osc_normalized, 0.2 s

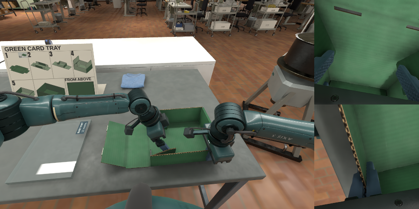R 341 -210 40, 7 -4 -100, 100 1 7, 2. L 431 -73 42, 1 -43 -90, 100 1 0, 110. Base. Head -6 41. Camera 112 -8 494, 75 -7 -66, -10 -100 0

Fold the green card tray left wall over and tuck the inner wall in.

[0.000, 0.000, 0.000, 0.000, 0.000, 0.000, 1.00, 0.035, 0.026, -0.001, 0.000, 0.000, 0.000, -1.00, 0.000, 0.000, 0.000, 0.000, 0.000]
